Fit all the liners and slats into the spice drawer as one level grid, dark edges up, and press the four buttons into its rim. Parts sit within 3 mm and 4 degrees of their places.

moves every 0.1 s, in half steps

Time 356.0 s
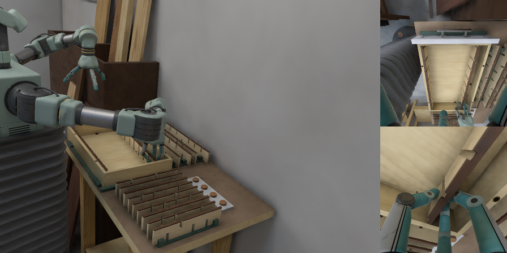C522 R477667565500600500586500552005t500484646i506506644m496505646e474599494 L387612638500600501544499590142t500609627i595445629m405445629e324574661

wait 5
Rt500523487i477485481m525483477
Rt500511495i489492493m512491492
Rt500499500i500500501m500500501
Rt500498500i501501500m499501500
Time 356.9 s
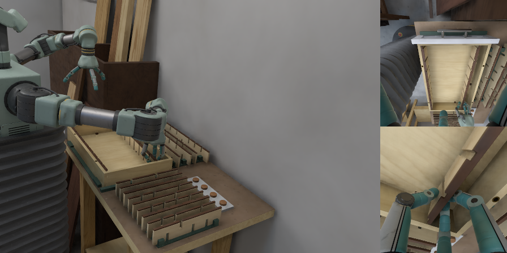C522 R478667565500600501585500552008t500482646i507506645m495506647e474599495 L387612638500600501544499590142t500609627i595445629m405445629e324574661

Rt500498499i502501499m498501499
Rt500497500i503501499m497501499
Rt500494500i508503501m489505500
Rt500494501i509503502m488504501
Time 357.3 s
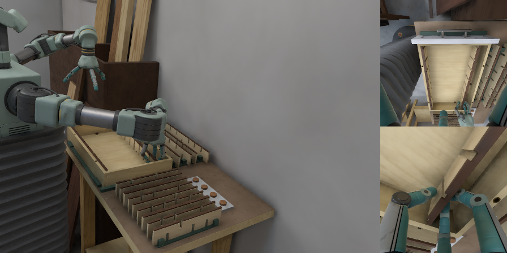C522 R478667565500600500585500552015t500478646i510508644m491508646e474599495 L387612638500600501544499590142t500609627i595445629m405445629e324574661

Rt500498501i508503502
Rt500502500
R499498499i503501501m496501501
Rm496500500
Rm495500500
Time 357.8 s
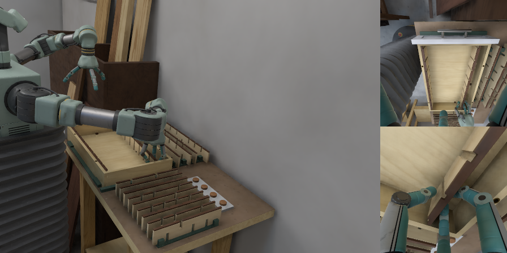C522 R478667565500600500585500552026t500478646i518511647m484510646e474599495 L387612638500600501544499590142t500609627i595445629m405445629e324574661

hold
Rm494501501
hold
Rm494502502
hold
Rm494502502
Rm494501501
Rm494501501
R500494497
R500490497
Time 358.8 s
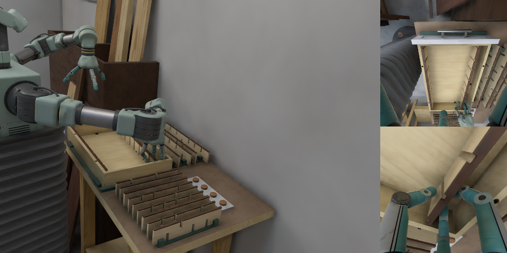C522 R477667565500600500585500552028t500478646i518511647m481511646e474599495 L387612638500600501544499590142t500609627i595445629m405445629e324574661

R499482499m493502501
R497476497
R497466497m495501501
R497460500m497500501
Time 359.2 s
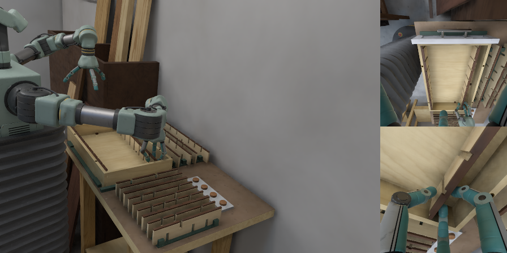C522 R477664565500600500585500552030t500478646i519511647m477512647e474597495 L387612638500600501544499590142t500609627i595445629m405445629e324574661

R496454501m499500501
R494452503m503499500
R494456503m505499499
R496462501
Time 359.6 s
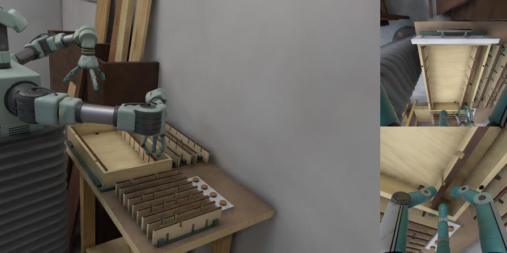C522 R477657566500600500585500552030t500478646i519511647m478512648e475593495 L387612638500600501544499590142t500609627i595445629m405445629e324574661

R497470500
R497476500
R497484500
hold
